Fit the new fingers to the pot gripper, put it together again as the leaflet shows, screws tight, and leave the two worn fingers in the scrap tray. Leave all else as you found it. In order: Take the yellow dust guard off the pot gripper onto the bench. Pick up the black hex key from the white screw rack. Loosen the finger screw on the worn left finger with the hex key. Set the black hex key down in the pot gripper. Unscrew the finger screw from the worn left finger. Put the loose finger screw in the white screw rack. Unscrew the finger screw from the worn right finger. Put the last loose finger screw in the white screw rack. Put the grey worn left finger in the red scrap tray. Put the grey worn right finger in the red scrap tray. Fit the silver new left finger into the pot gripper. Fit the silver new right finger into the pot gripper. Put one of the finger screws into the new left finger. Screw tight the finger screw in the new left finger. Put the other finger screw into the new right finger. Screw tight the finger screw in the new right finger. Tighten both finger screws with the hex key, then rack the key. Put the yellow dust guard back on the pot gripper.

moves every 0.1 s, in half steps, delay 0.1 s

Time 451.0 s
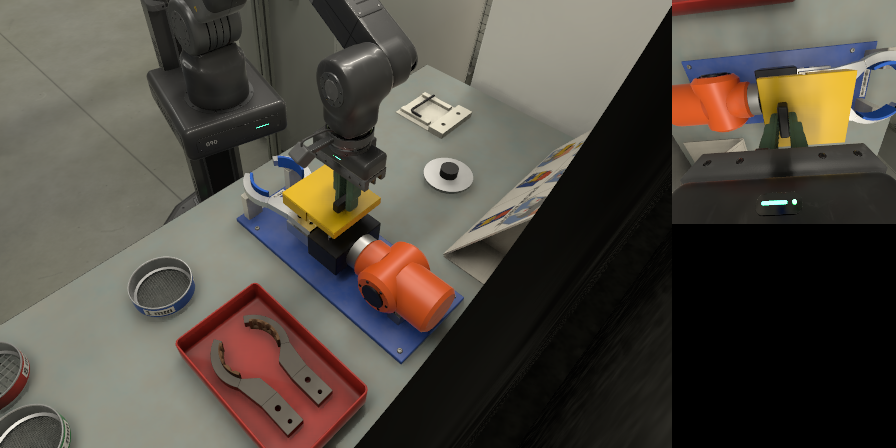C549 R509649389500600501430500571013e474537458

R496518493
R498514499
R499508502
hold
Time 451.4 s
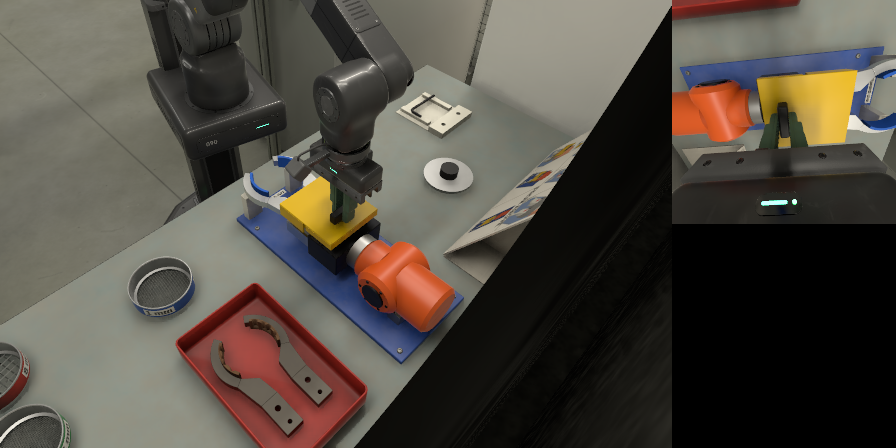C549 R508653387500600500430500571013e475539455

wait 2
R499498502
R501500502
hold
R501502502
R501502502500498500500
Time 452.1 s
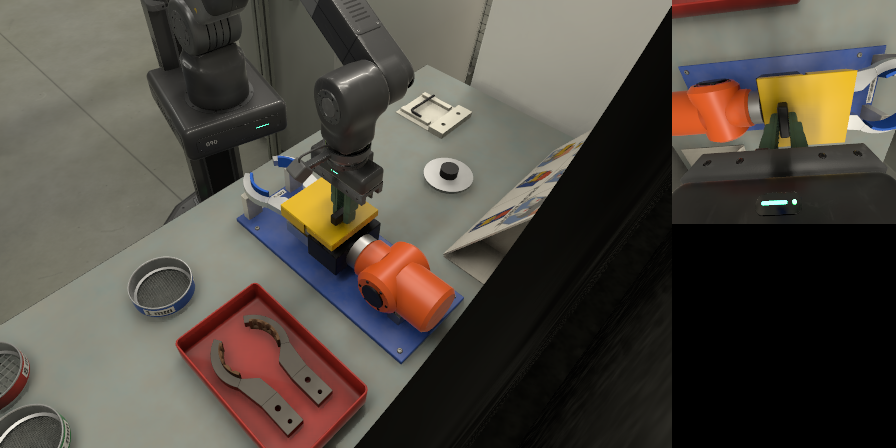C549 R509653387500600500430500571013e475540454

R503502505
hold
hold
R500498500
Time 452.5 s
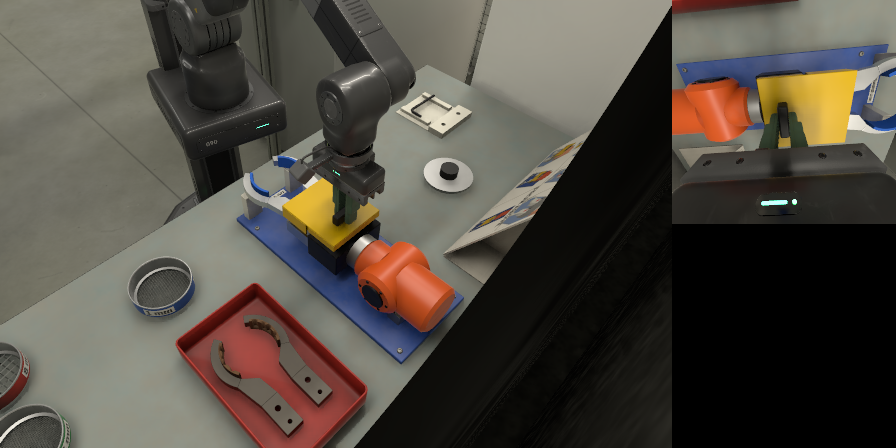C549 R509654388500600500429500571013e476540454

hold
hold
hold
R498498501501500502500
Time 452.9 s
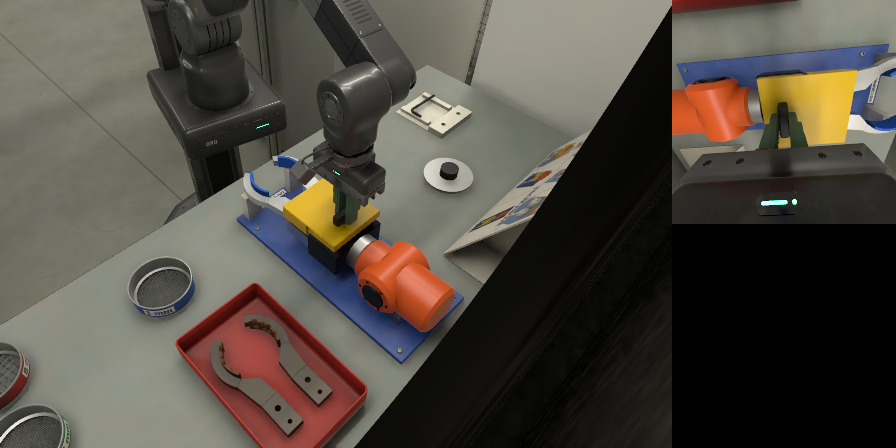C549 R509654387500600500429500571013e476540454

R498500501
R498502501
hold
R498502501
